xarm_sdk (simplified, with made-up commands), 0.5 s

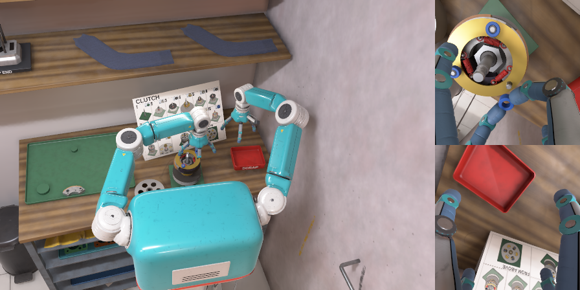R 539 -298 192, 0 1 -100, 19 98 1, 126, tips 0 -73 123, 72 0 123, 0 72 123, -72 0 123. L 434 -91 183, 0 0 -100, 100 -3 0, 11, tips 0 12 111, 75 0 122, 0 -12 111, -75 0 122. Base. Camera -672 176 1555, 63 -20 -75, -21 -97 9
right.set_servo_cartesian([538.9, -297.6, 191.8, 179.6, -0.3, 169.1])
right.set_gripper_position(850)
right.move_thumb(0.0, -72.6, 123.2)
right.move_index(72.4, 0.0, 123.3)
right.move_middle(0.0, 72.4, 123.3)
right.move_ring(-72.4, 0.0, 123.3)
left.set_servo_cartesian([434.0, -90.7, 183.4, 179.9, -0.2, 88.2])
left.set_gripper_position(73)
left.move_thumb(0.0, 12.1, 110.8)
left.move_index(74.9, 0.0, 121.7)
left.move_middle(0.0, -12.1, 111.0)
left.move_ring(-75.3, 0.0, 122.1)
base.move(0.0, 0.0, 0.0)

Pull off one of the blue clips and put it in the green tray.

right.set_servo_cartesian([538.8, -297.4, 192.0, 179.6, -0.2, 169.1])
right.move_index(72.3, 0.0, 123.3)
right.move_ring(-72.3, 0.0, 123.3)
left.set_servo_cartesian([455.4, 10.8, 207.6, 180.2, 0.1, 95.5])
left.set_gripper_position(0)
left.move_thumb(0.0, 10.6, 108.8)
left.move_index(76.2, 0.0, 121.3)
left.move_middle(0.0, -6.0, 107.1)
left.move_ring(-75.8, 0.0, 121.4)
base.move(-0.1, 0.0, 0.0)
